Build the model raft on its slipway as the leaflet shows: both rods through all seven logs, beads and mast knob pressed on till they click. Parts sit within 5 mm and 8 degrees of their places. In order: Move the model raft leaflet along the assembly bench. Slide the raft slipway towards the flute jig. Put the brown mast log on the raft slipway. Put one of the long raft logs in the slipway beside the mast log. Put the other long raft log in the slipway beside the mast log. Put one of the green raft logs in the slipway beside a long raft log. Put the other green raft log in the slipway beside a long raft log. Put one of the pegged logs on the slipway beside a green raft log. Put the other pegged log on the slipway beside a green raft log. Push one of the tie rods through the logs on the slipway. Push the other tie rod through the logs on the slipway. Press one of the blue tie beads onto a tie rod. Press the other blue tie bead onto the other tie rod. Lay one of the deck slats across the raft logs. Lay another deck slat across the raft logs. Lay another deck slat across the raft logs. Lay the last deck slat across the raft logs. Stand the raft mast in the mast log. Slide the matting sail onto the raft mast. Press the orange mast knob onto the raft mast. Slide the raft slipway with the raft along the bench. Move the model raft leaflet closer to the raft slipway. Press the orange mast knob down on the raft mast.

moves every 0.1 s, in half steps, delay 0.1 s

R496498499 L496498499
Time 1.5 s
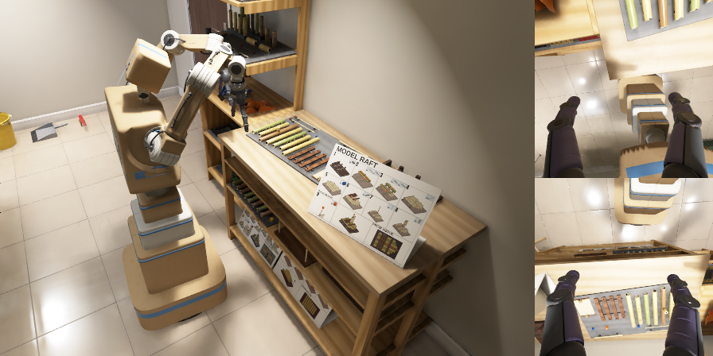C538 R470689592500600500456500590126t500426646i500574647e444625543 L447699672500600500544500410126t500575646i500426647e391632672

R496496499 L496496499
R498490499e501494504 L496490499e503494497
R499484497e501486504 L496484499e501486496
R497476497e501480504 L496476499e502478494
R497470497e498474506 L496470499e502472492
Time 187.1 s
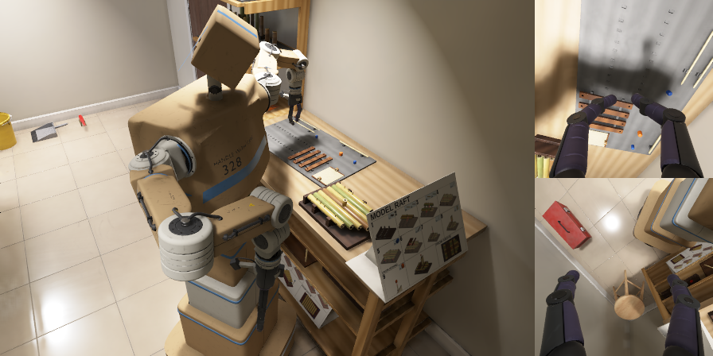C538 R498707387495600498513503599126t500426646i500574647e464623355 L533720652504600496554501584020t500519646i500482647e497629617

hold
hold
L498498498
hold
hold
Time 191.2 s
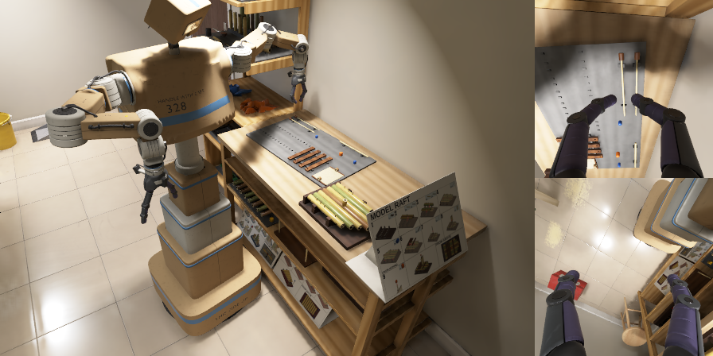C538 R411707475494600500549503587126t500426646i500574647e368623459 L542720710503600496579500561020t500519646i500482647e496628689

L497498499
R498508501e502510499 L498506501e505494496
R498524501e502528499 L498522501e510496493
R496540501e502542499 L496538501e512506492
R496546501e502546499 L496546499e514514491
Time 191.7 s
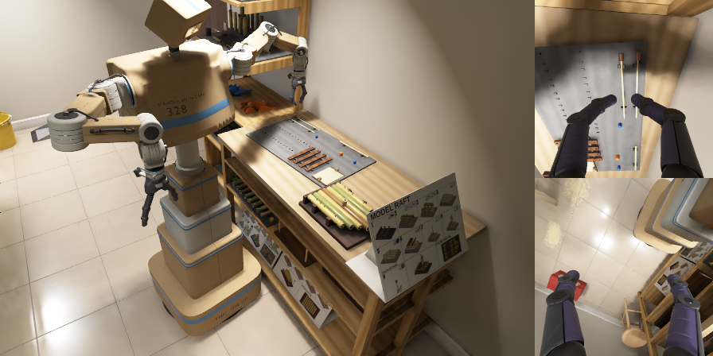C538 R411711475494600500549503587126t500426646i500574647e368626459 L542723710503600496579500561020t500519646i500482647e497628688

R496550501e504546499 L496548499e515518489
R497546499e502546499 L496544499e513518489
R497530499e500536500 L496528501e511512488
R498512501e500518500 L498510501e511498488
hold
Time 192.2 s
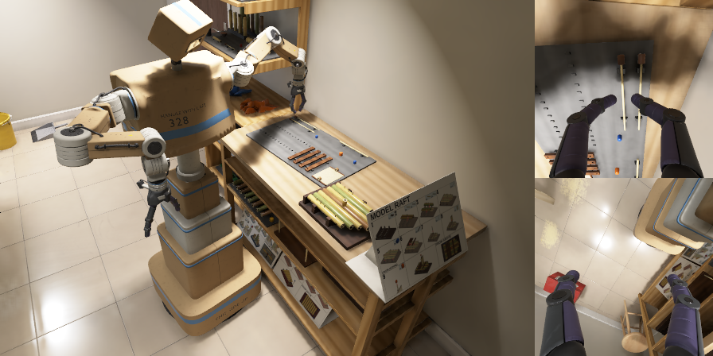C538 R411722475494600500549503587126t500426646i500574647e368638458 L542735709503600496579500561020t500519646i500482647e501631685

hold
hold
hold
E501500
E516498
E543495
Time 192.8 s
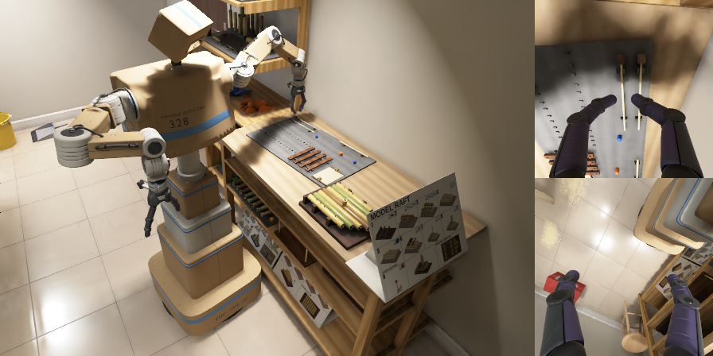C538 R411722475494600500549503587126t500426646i500574647e368638458 L542735710503600496579500561020t500519646i500482647e501631685

E571491
E584489
E574490
E548493
hold
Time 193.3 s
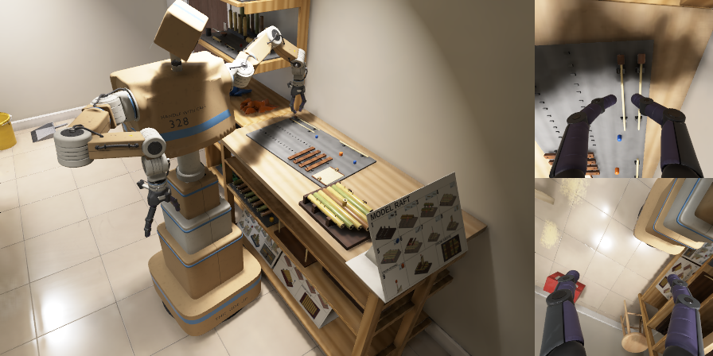C538 R411722475494600500549503587126t500426646i500574647e368638458 L542735710503600496579500561020t500519646i500482647e501631685

hold
hold
hold
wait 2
L494520499
L492542499
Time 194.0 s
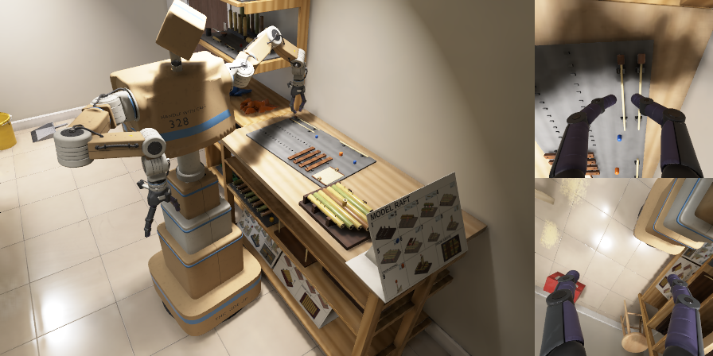C538 R411722475494600500549503587126t500426646i500574647e368638458 L542735710503600496579500561020t500519646i500482647e501631685

L494548501
L494544501
L494536499
L494532499
L496528500500500498500
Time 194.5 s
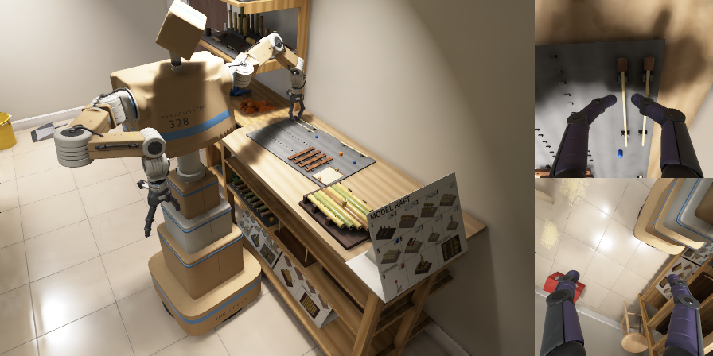C538 R411722475494600500549503587126t500426646i500574647e368638458 L541747709503600496579500561020t500519646i500482647e503640685

L498524502
L498512500
L498502500
hold
hold
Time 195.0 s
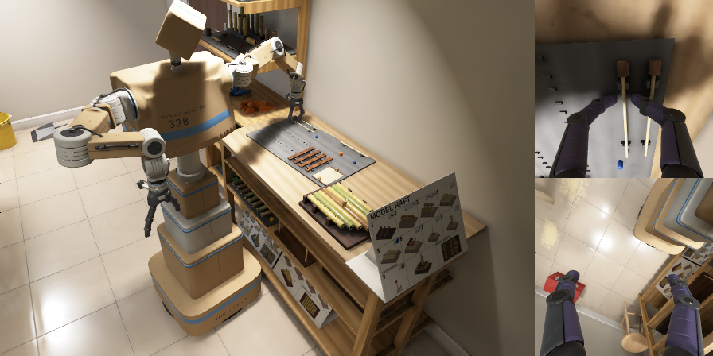C538 R411722475494600500549503587126t500426646i500574647e368638458 L541752710503600496579500561020t500519646i500482646e504643685

Lt500496500i500504500
hold
Lt500496500i500505500
Lt500496500i500505500
Lt500496500i500504500
Lt500496500i500504500
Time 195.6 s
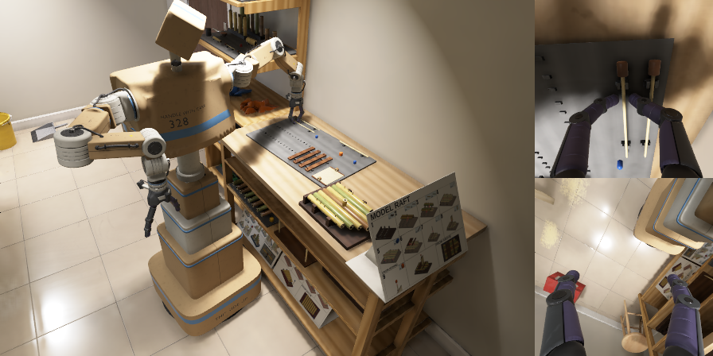C538 R411722475494600500549503587126t500426646i500574647e368638458 L541752710504600496579500561012t500515646i500486646e504643685

Lt500496500i500504500
Lt500496500i500504500
L496494500t500496500i500504500
L496484500t500495500i500505500
L496468500t500495497i500508496
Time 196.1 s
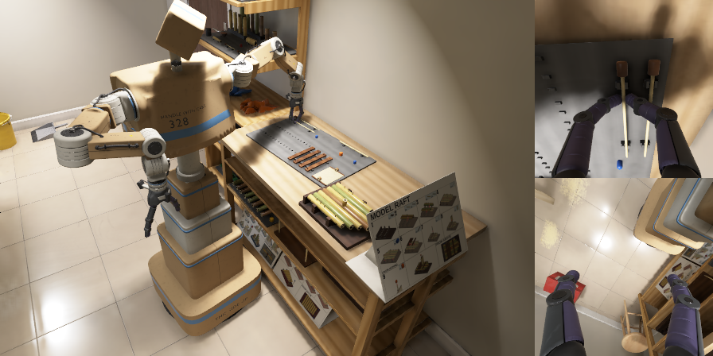C538 R411722475494600500549503587126t500426646i500574647e368638458 L541751710504600496579500561002t500509646i500490647e504642685

L496452500t500484491i500525486
L496438500t500474483i500538472
L498424498t500472482i500540470
L498424500
L498440500
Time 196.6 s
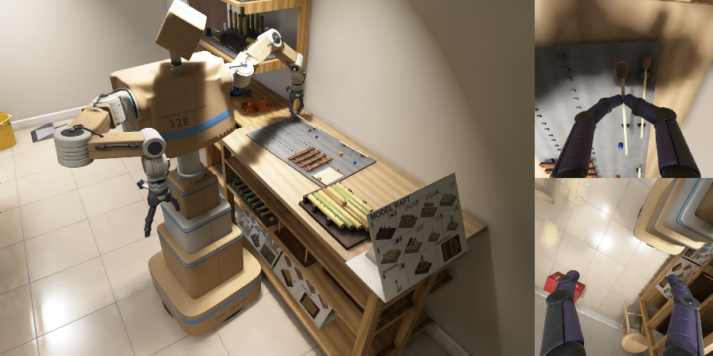C538 R411722475494600500549503587126t500426646i500574647e368638458 L541738710504600496579499561000t500507645i500493645e500632685

L498460500
hold
hold
hold
hold
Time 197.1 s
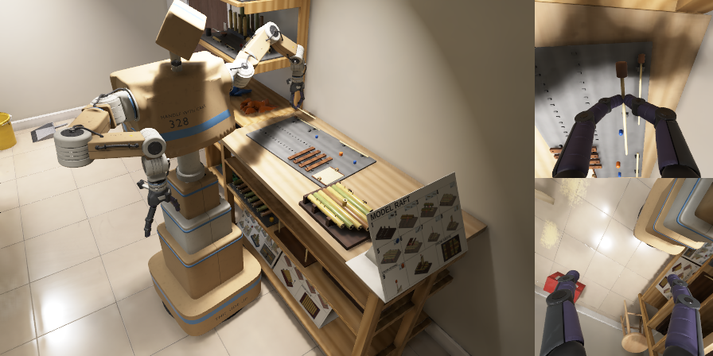C538 R411722475494600500549503587126t500426646i500574647e368638458 L541730709504600496579500561000t500507645i500493645e499627684

hold
L496496502
hold
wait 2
L510502481500496502500
L526508460498490502500
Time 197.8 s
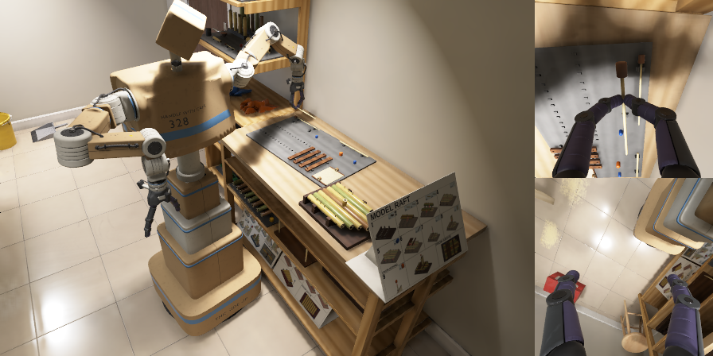C538 R411722475494600500549503587126t500426646i500574647e368638458 L541730709503600496579500562000t500507645i500493645e500627684

L542512438496486504500
L552516419495484506500
L555518407495482506500e548530483
L556518399495480506500e548536481
L552514397497478506500
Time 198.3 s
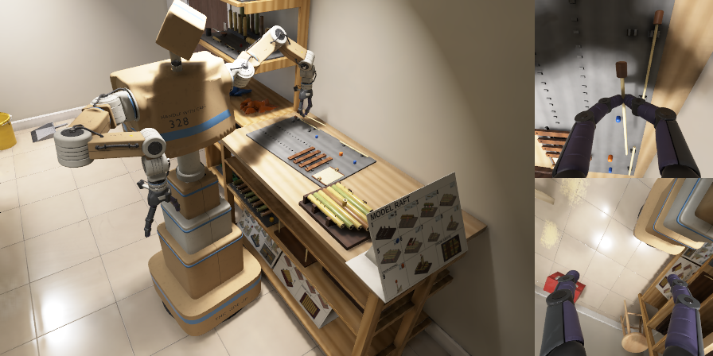C538 R411722475494600500549503587126t500426646i500574647e368638458 L552734692500600493570505571000t500507645i500493645e508631681

L546514394497478506500
L543512392497480506500
L539510389499480506500
L531506388499480506500
L527504386499480506500
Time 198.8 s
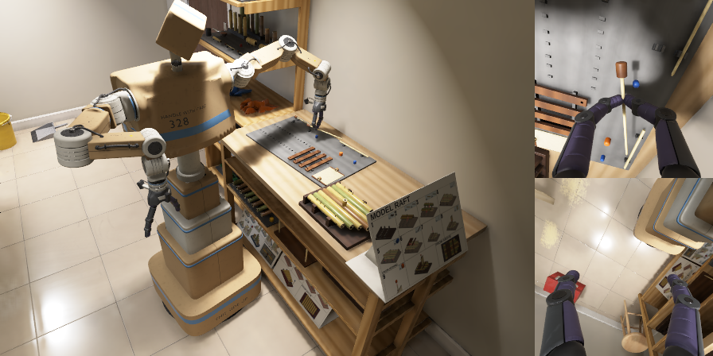C538 R411722475494600500549503587126t500426646i500574647e368638458 L565738663496600491555510583000t500507644i500493645e520640673

L521502384501478506500
L516502381501478506500
L510500380502478504500
L503496384504478504500
L497494383504478502500
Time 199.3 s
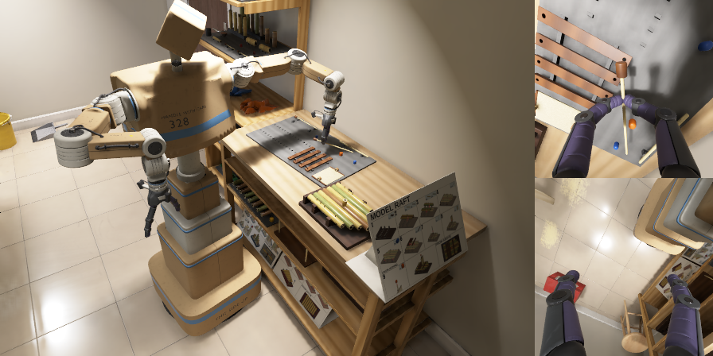C538 R411722475494600500549503587126t500426646i500574647e368638458 L570739631492599491536511593000t500507644i500492645e532650660

L491494383504478502500e535518429
L485492382504478502500e534506423
L479486381504476500500e532496421
L471488387506476501500e526488418
L467488388506474501500e523482412
